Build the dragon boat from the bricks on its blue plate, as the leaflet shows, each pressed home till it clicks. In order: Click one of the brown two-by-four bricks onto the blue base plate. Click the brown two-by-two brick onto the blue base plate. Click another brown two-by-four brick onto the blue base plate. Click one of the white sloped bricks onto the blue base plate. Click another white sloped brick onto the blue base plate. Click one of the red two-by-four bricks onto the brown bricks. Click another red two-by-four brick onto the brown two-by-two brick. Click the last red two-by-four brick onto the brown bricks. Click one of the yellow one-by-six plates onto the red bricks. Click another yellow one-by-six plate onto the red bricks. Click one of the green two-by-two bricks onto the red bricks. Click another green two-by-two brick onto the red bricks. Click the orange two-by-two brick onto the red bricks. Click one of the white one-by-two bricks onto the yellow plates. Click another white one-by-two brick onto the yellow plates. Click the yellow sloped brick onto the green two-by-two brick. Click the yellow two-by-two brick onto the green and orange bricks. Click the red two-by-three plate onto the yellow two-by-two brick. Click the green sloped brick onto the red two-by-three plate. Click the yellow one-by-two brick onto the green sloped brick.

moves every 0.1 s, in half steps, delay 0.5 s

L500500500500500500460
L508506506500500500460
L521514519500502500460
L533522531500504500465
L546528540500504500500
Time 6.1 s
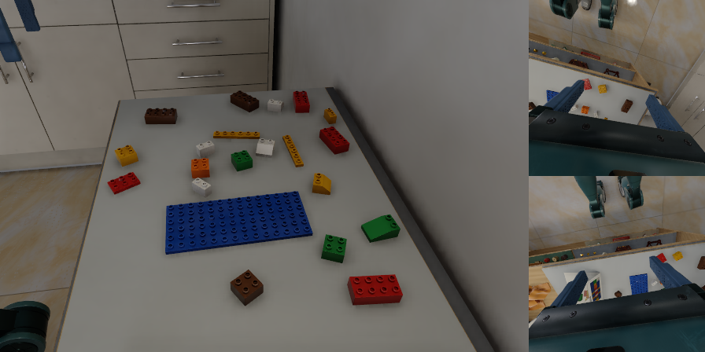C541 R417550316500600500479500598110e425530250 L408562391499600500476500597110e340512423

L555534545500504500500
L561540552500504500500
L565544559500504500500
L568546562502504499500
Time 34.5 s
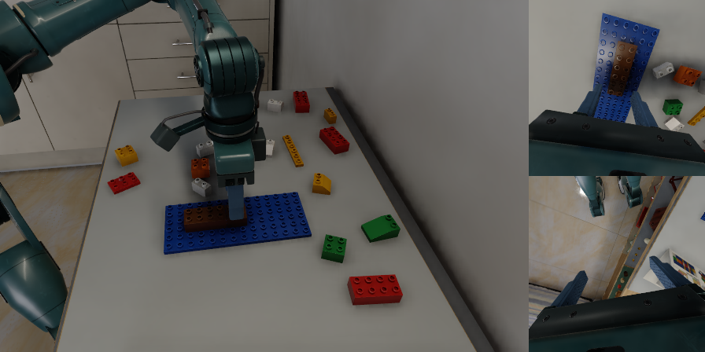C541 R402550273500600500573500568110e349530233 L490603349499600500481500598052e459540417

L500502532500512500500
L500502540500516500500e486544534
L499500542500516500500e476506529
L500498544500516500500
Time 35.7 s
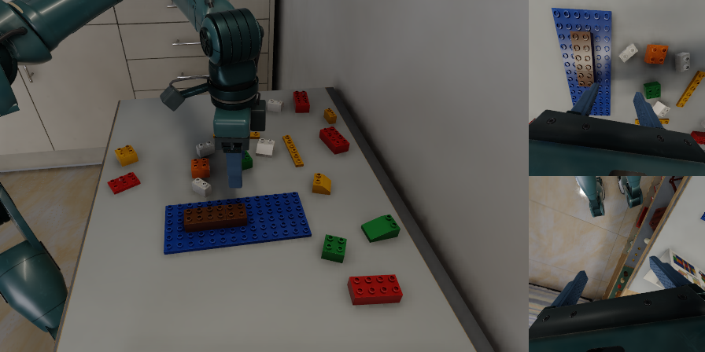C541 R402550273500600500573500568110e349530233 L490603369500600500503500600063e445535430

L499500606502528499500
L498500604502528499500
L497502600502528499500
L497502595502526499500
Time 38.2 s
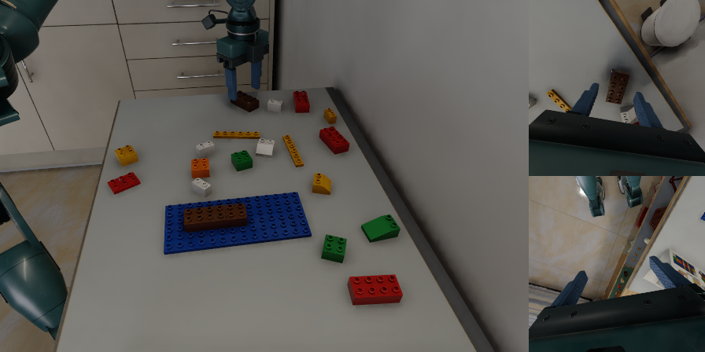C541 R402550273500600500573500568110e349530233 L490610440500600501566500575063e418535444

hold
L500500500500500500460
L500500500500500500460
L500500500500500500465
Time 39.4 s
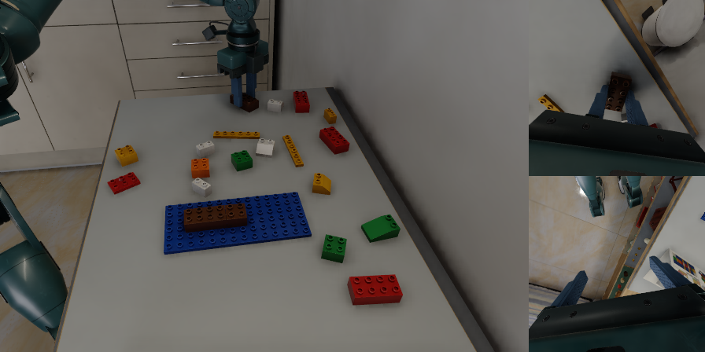C541 R402550273500600500573500568110e349530233 L490614440500600501566500575031e419536444

L502454493500494500500
L505462475500488500500
L507474456500484500500
L509486438500480500500
L510494427500478500500
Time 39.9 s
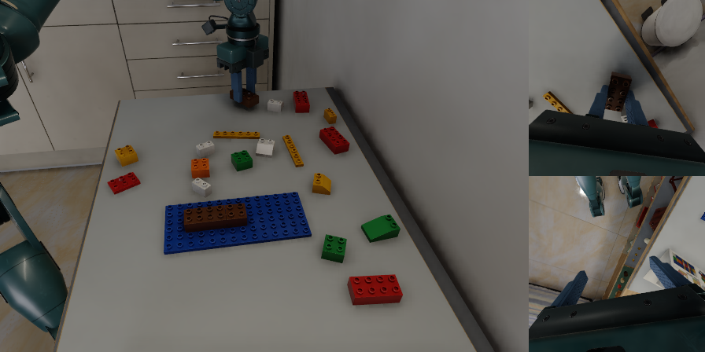C541 R402550273500600500573500568110e349530233 L490609440500600501566500575031e417535443

L510500421500476500500
L511502418498474501500
L515498415498472501500
L516496415500472500500
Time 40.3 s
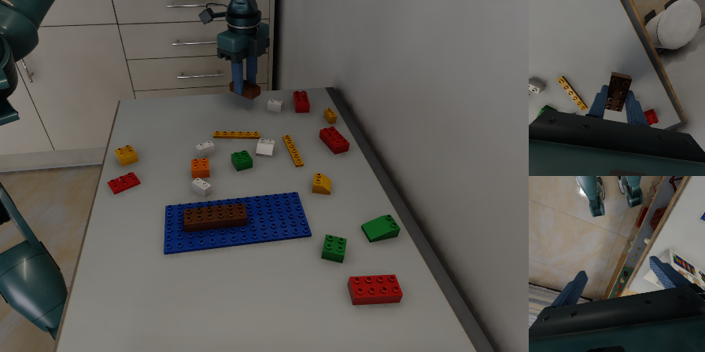C541 R402550273500600500573500568110e349530233 L491603432500600501557499582031e418532442

L516498413500472500500
L517502410500470500500
L517502408498470501500
L516502407497470499500
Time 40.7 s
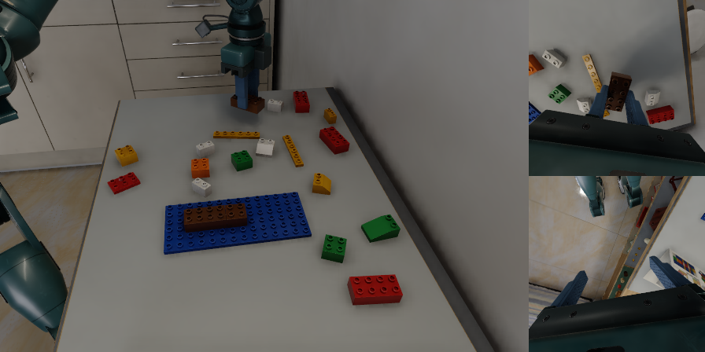C541 R402550273500600500573500568110e349530233 L494603415499600501541500591031e425530439

L513502410499472498500
L513502412500472500500
L514502413500472500500
L513502416500474500500
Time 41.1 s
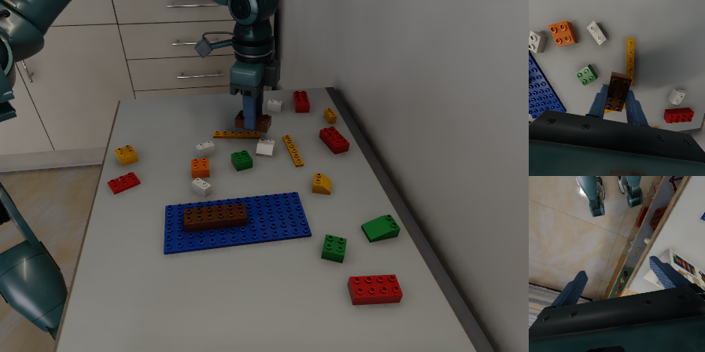C541 R402550273500600500573500568110e349530233 L497603396499600501521499598031e435532435

L510500421500478500500
L511498429498480501500
L510500440497482499500e553640462
L509502451499486498500e546650447
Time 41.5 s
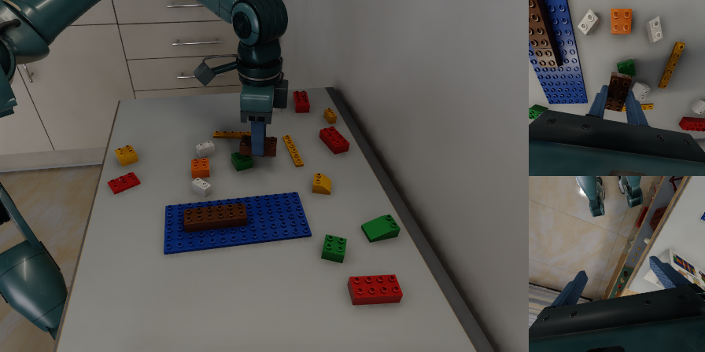C541 R402550273500600500573500568110e349530233 L500603377499600501501499600031e447539430

L507504451499488498500
L507508451e528562445
L507516458e519524462
L504526473500500500500e510502484
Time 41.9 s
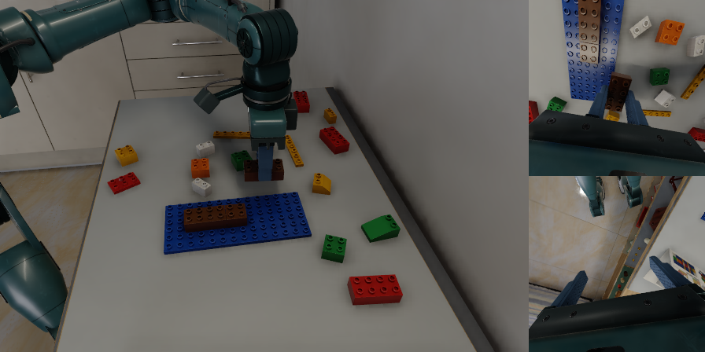C541 R402550273500600500573500568110e349530233 L502603362499600500486500599031e459560423

L500530487
L499522496
L500514500
L500508500
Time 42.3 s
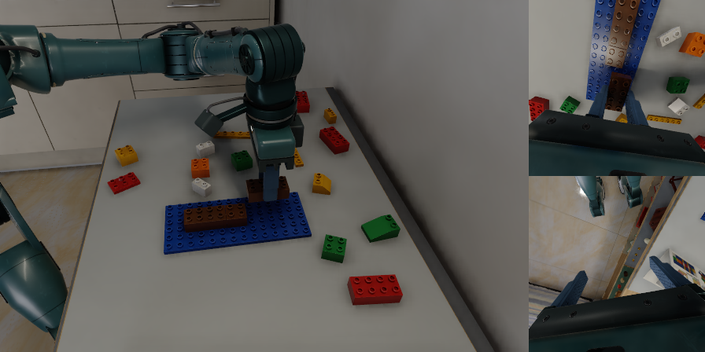C541 R402550273500600500573500568110e349529233 L503605353499600500480500598031e465576412

L500504500
hold
hold
L497502499500502500500
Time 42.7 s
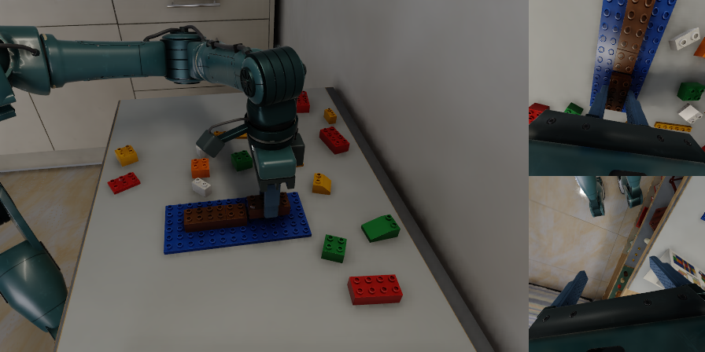C541 R402550273500600500573500568110e349530233 L503610351499600500480500598031e465576412

L496504499
L496506499
L497506499
L498506501
L500506500
L500508500
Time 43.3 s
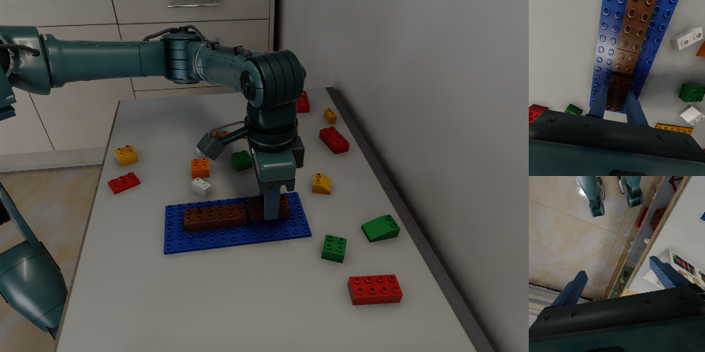C541 R402550273500600500573500568110e349530233 L503611351499600500481500598031e465576413

L500508500
L500508500
hold
hold
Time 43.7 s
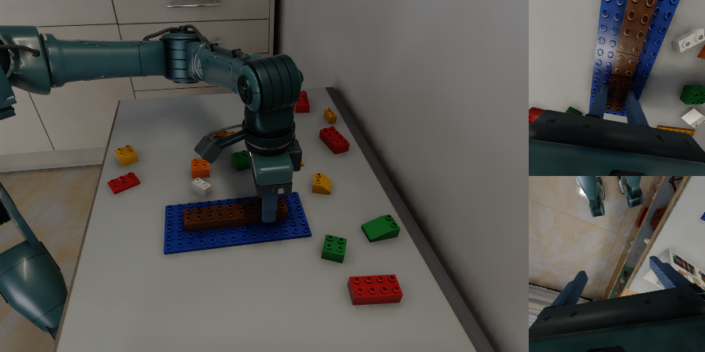C541 R402550273500600500573500568110e349530233 L502612351499600500481500598031e464576413

L500512500
L500518500
L500520500
L500524500
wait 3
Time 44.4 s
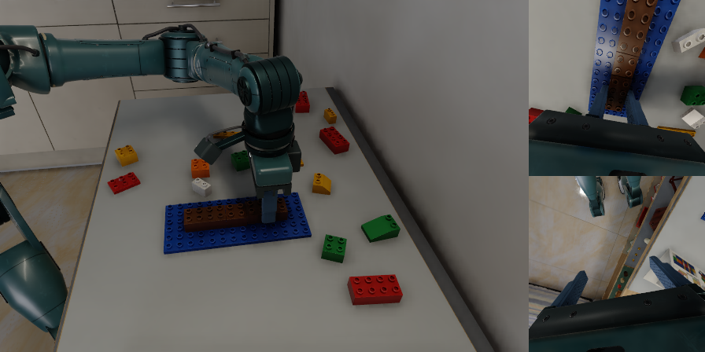C541 R402550273500600500573500568110e349530233 L502612351500600500481500598031e464576413

L500512500
L500508500
L498502501
L498498501
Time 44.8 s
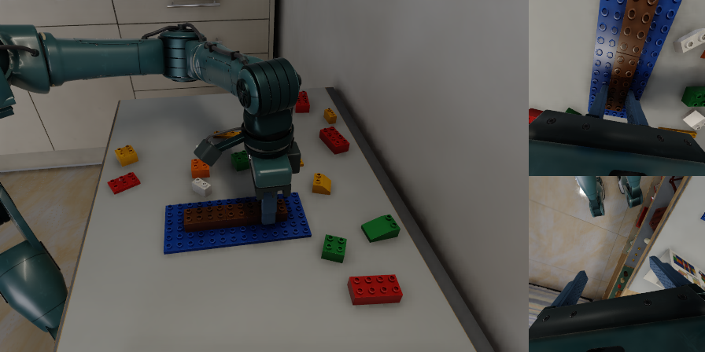C541 R402550273500600500573500568110e349530233 L502613351500600500481500598031e464576414

L498496501
L500496500
hold
hold
L500504500
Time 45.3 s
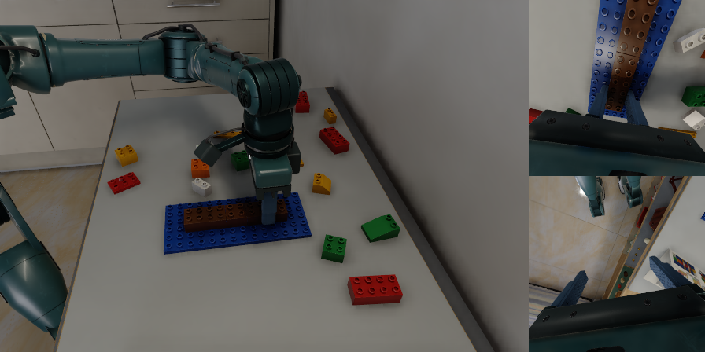C541 R402550273500600500573500568110e349530233 L502613351500600500481500598031e464576414

L502506499500500500521
hold
hold
L500502500
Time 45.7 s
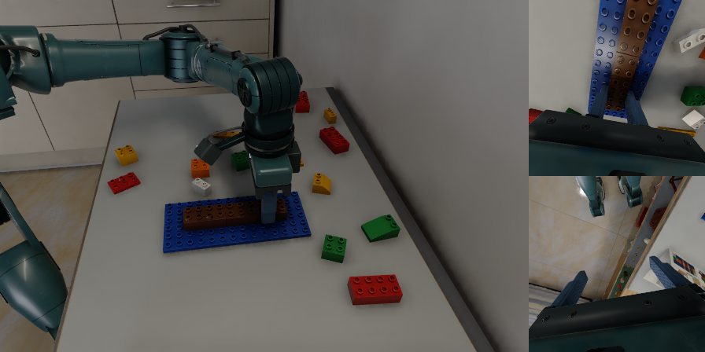C541 R402550273500600500573500568110e349530233 L502612351499600500481500598031e464576413

hold
hold
L500498500
L500484500
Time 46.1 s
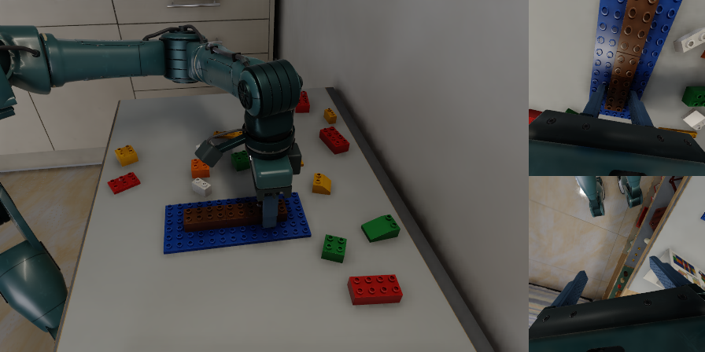C541 R402550273500600500573500568110e349530233 L503613351499600500481500598050e464576413

L500468500
L500452500e506488492
L500450500
L500466500e506486494
hold
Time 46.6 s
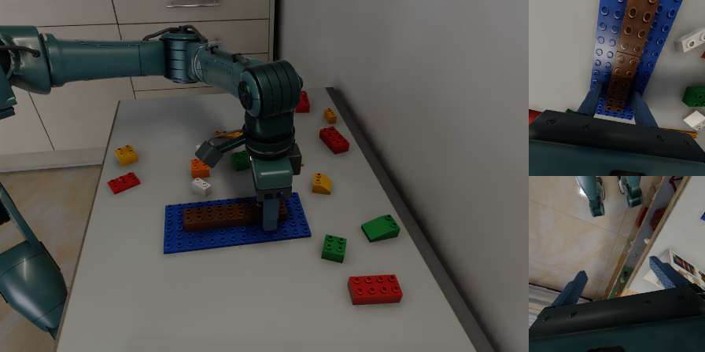C541 R402550273500600500573500568110e349530233 L502613351499600500481500598052e464576413

hold
hold
L501500515500492500505
L500500534500484500500
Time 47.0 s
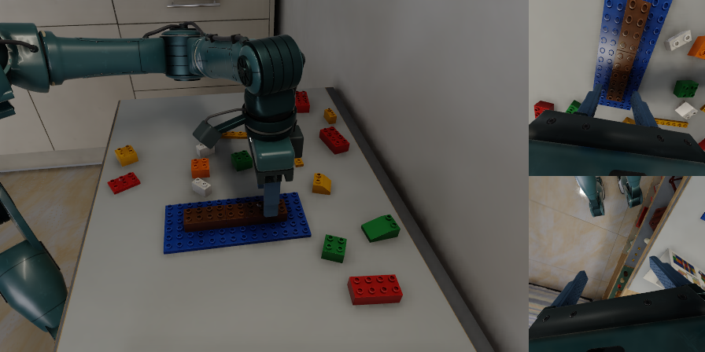C541 R402550273500600500573500568110e349529233 L502604351499600500481500598052e466574411

L502500550500478500500
L503502556500476500500
L504502564500474500500
L505502574500472500500
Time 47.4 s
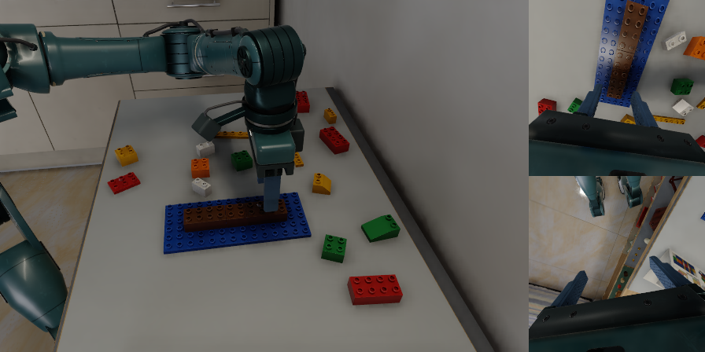C541 R402550273500600500573500568110e349530233 L503603351499600500481500598052e465573412

L506500582500472500500
L508500588500470500500
L506500590500468500500
L505502593500468500500
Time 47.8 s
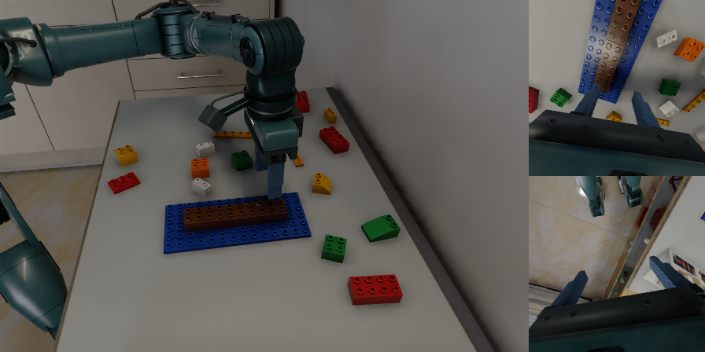C541 R402550273500600500573500568110e349530233 L503603362499600500465500594057e459560423

L506502597500468500500
L509500598500466500500
L507502599500466500500
L504502597500468500500
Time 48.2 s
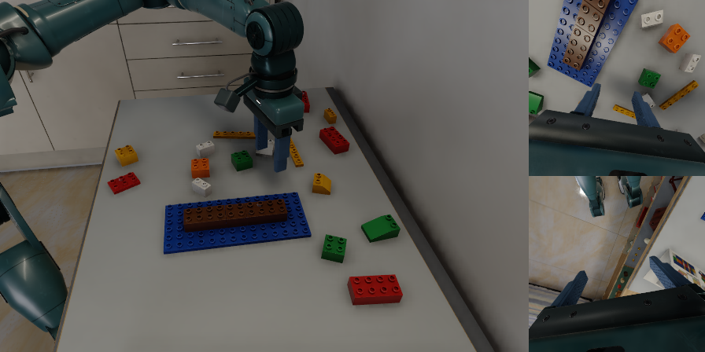C541 R402550273500600500573500568110e349530233 L504604379499600500446500584057e448542430

L504502596500468500500
L504500589500470500500
L504500585502470499500
L503500581502470499500
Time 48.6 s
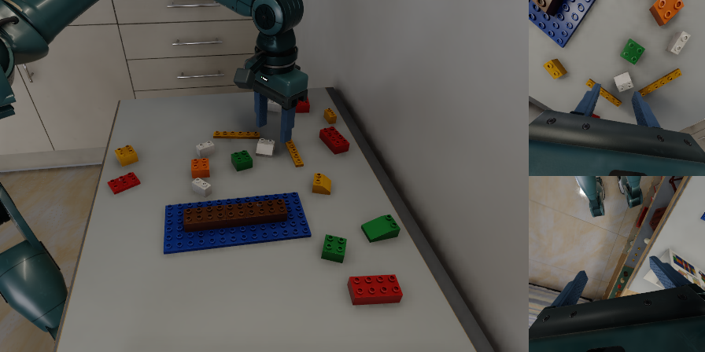C541 R402550273500600500573500568110e349530233 L506604399499600499428500569057e440535434

L502504571501474502500
L504504564501476502500
L504502551500478500500
L503500541502480499500
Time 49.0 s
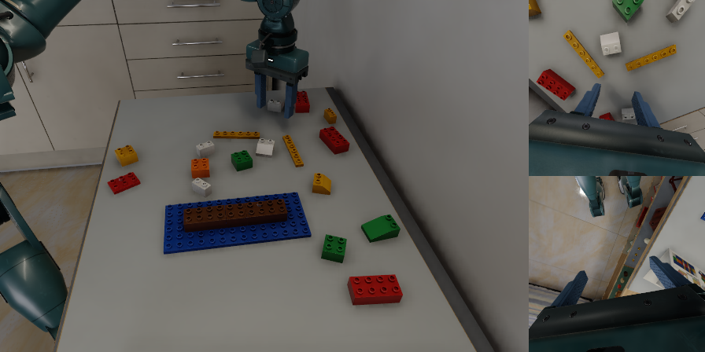C541 R402550273500600500573500568110e349530233 L507604419500600499414500551057e435533436

L501500523502488499500
L501500508
hold
L500500500
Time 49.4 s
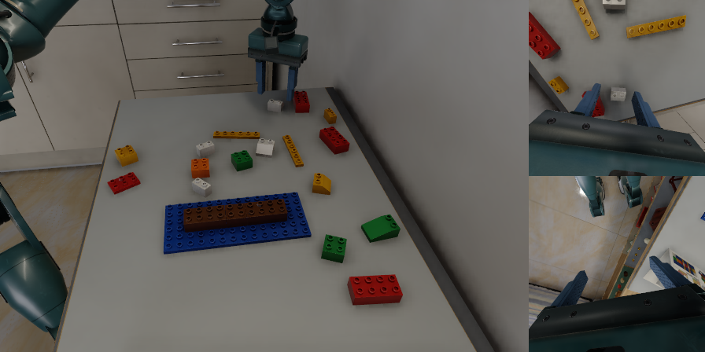C541 R402550273500600500573500568110e349530233 L508605433499600499406499534057e435534436

L500502500500500500491
L500508500500498500500
L501514497500496500500
L501522497500496500500
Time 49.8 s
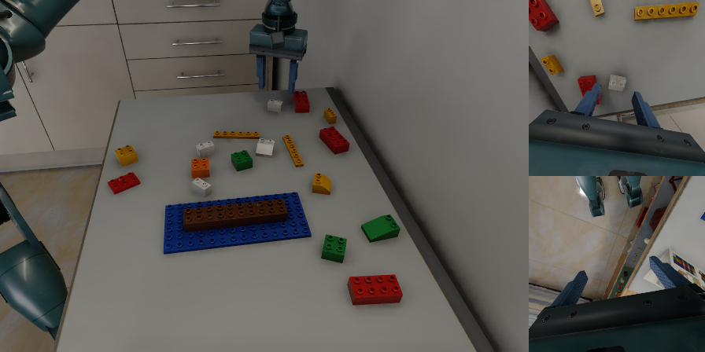C541 R402550273500600500573500568110e349530233 L508605437499600500404500526057e435534436

L499528498500496500500
L499530498
L499528498
L502524499
L502518499
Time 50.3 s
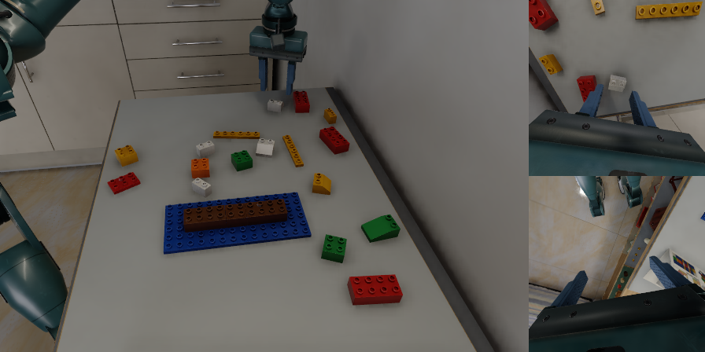C541 R402550273500600500573500568110e349530233 L508607437500600499403500525048e435534436

L500510500
L500504500
hold
L500500500500500500474
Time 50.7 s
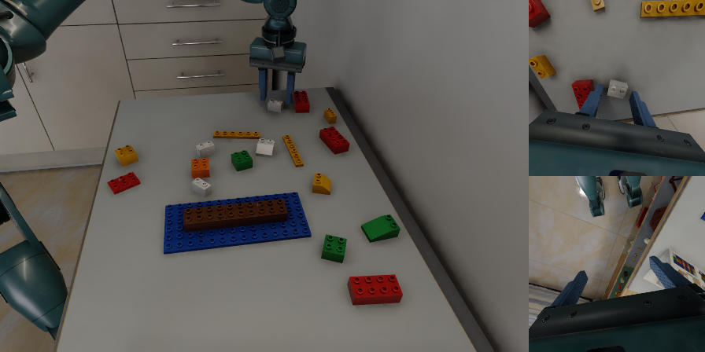C541 R402550273500600500573500568110e349530233 L508613437500600499403500523048e436536436

hold
hold
hold
hold
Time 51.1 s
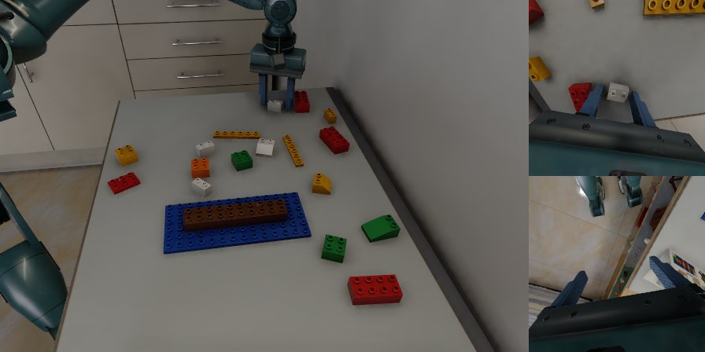C541 R402550273500600500573500568110e349530233 L508615437500600499403500524048e437537436

hold
hold
hold
L500486500
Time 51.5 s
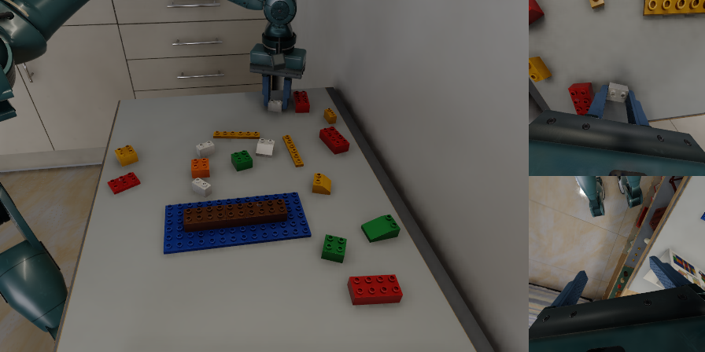C541 R402550273500600500573500568110e349530233 L508615437500600499403500524031e437537436

L500472500
L500460500500502500500
L501456497500504500500
L501454485500510500500
L502460466500518500500
L504478448500524500500
L504492436500526500500
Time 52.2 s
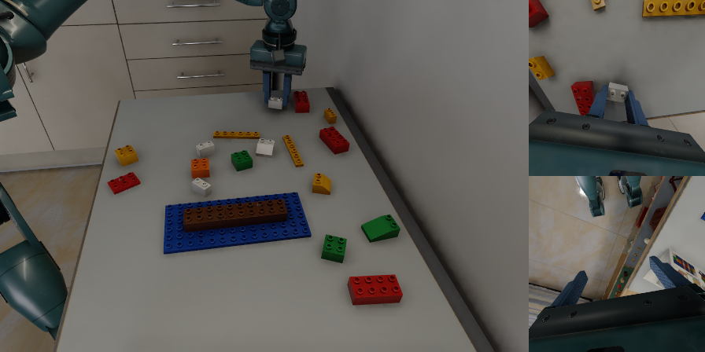C541 R402550273500600500573500568110e349530233 L508611437500600499403500524031e436535436

L505500425500528500500
L506500420498528501500
L506500416498530501500
L506502414500532500500
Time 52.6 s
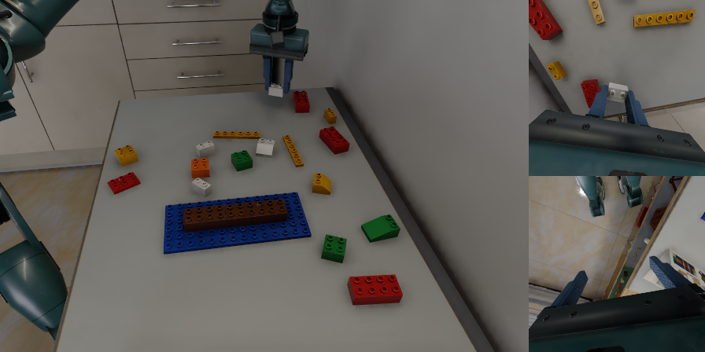C541 R402550273500600500573500568110e349530233 L508602432500600500405500533031e435533436

L506502410500534500500
L508500409498534501500
L510500408500534500500
L510502408500534500500
